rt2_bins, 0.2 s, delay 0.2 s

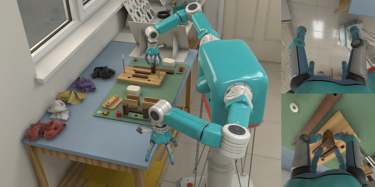R 350 -536 109, -1 1 -100, 37 93 1, 45, tips 0 -29 123, 29 0 123, 0 29 123, -29 0 123. L 384 397 219, 0 0 -100, 51 -86 0, 126, tips 0 73 123, 73 0 123, 0 -73 123, -73 0 123. Base. Camera 460 1419 1224, -1 -82 -57, -100 5 -6

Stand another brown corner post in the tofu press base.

0 140 142 138 128 128 128 165 128 128 128 128 128 128 128 128 128 128 128 128 128 128 128 128 128 128 0 128 128 128 128 128 128 128 128 128 128 128 128 128 128 128
